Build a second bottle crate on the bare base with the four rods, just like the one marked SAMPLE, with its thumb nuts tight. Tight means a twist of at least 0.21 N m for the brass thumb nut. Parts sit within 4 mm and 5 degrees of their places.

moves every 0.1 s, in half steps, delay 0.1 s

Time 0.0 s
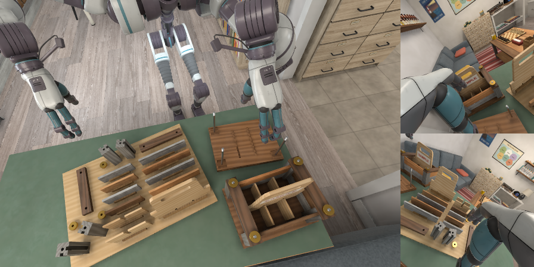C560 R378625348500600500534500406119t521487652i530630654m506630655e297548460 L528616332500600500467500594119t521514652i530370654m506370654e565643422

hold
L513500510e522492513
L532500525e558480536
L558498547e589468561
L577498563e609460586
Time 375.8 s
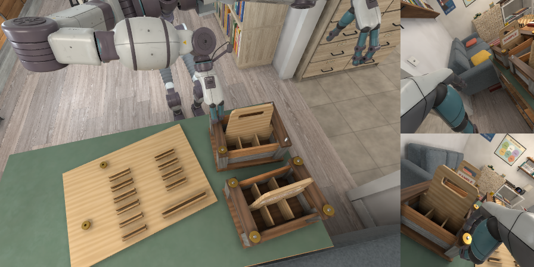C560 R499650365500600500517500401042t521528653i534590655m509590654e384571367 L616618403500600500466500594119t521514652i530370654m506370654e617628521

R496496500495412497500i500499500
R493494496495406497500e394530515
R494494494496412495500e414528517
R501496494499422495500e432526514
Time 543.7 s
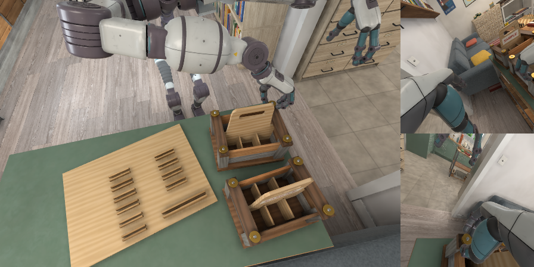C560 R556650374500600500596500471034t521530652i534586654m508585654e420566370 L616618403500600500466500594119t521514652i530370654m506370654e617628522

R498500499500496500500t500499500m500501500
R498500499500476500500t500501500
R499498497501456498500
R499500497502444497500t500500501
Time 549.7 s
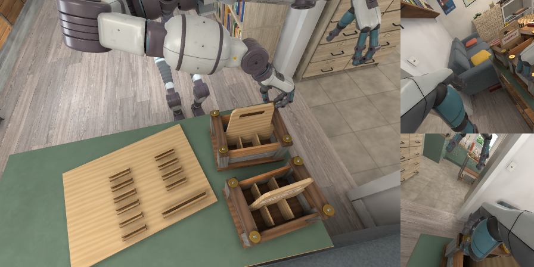C560 R556650374500600500599500485017t523540652i534575654m508578655e421563371 L616618403500600500466500594119t521514652i530370654m506370654e617628521

hold
R498500496500498500500t499514496i499494498m500489495
R498500496500496500500t499500500i500499500m500499500
R498500496500496500500t500499500i500501500m500501500
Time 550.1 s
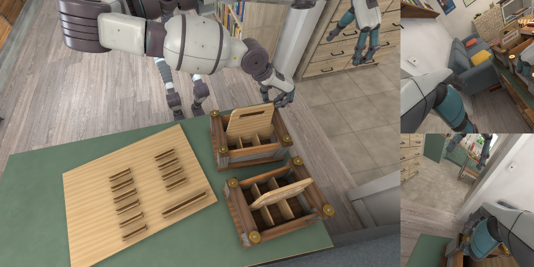C560 R556650374500600500599500486018t523539652i534575654m508578655e421563371 L616618403500600500466500594119t521514652i530370654m506370654e617628521

hold
Rt499500500i500500499m500501500
R498500499t499499500i500500499
Rt499495500i500504500m500504500
Rt499490500i499510500m500509498
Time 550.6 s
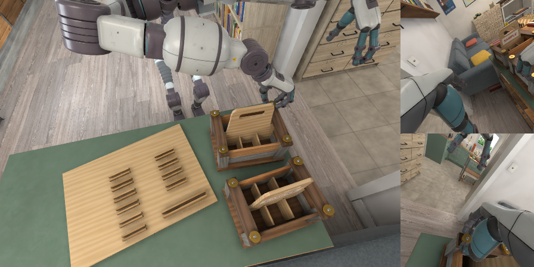C560 R556650374500600500599500487022t523537652i535578654m508581656e420564371 L616618403500600500466500594119t521514652i530370654m506370654e618628521

Rt499491501i499512501m501509499
Rt499495501i499507501m501505500
Ri500501500m501500500
R500500500500486500500i500499500
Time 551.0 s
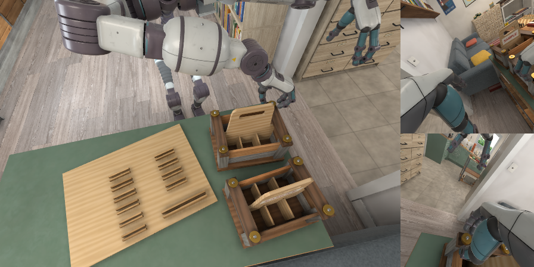C560 R556650374500600500599500487041t522528653i534590654m509590655e420564371 L616618403500600500466500594119t521514652i530370654m506370654e618628521

R501500498501462498500i500499500
R499500497501446498500
R499500495502438497500
R499500497502434497500e511598481
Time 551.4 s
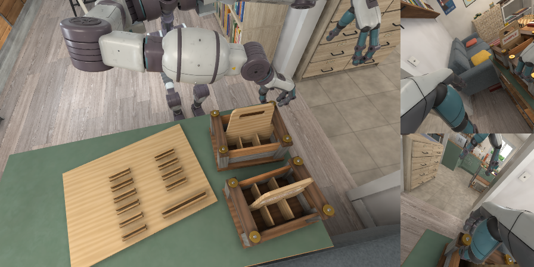C560 R556650374501600500599499511040t522528653i534588654m509589654e418576366 L616618403500600500466500594119t521514652i530370654m506370654e618628521

R500500500502428497500
R502498504502420497500e553580501
R502502504502412497500
R503500502501406498500e604546523
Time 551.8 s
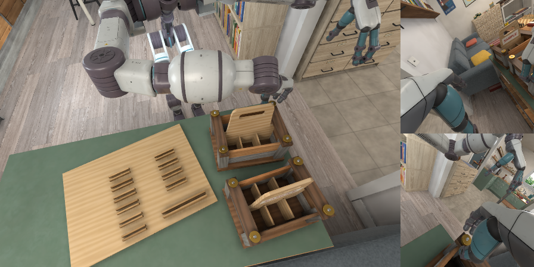C560 R555649374504600502579496561040t522528653i533588654m509588654e424596364 L616618403500600500466500594119t521514652i530370654m506370654e618628521

R504500500499402502500
R505498503498400503500e632502551
R504500505498400503500
R503496502495412504500t500502500i500498500m500498500e620482560
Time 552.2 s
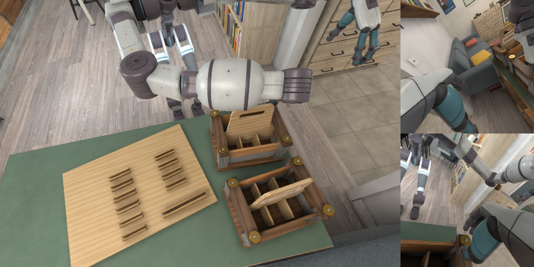C560 R556650374504600504519495598040t522528653i533588654m509588654e447604370 L616618403500600500466500594119t521514652i530370654m506370654e618628521

R504502498493448505500t500501500i500499500m500499500
R501504494488482505500t500509498i500496499m500496499
R499506495491496504500t499501500i500499500m500499500
R499500497t500501500
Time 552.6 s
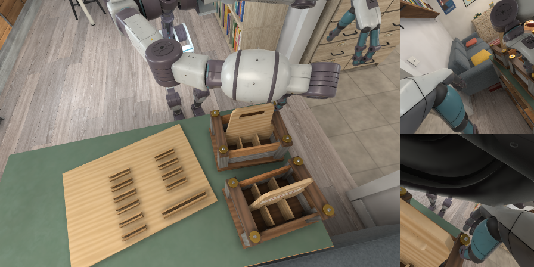C560 R557650373501600502477499597036t522530653i533587654m509587654e462602378 L616618403500600500466500594119t521514652i530370654m506370654e617628521

Rt500508498i500496499m500496499
Rt500500501i500499500m500499500
Rt500501501i500497501m500496501
R499502502t500495501i500498501m500497501
